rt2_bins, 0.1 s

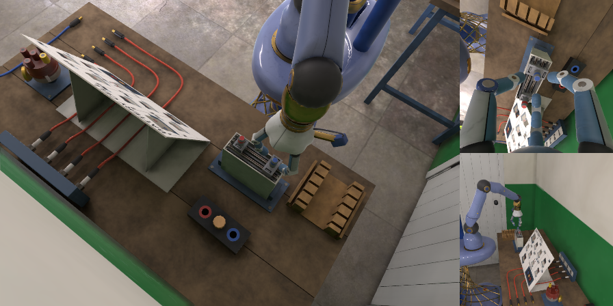R 445 150 1014, 0 0 -100, 99 -14 0, 43, tips 0 -30 147, 26 15 147, -25 15 146. Base. Camera 758 193 1629, -37 -19 -91, -58 81 7

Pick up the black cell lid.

0 132 127 129 128 128 128 177 128 128 128 128 128 128 128 128 128 128 128 128
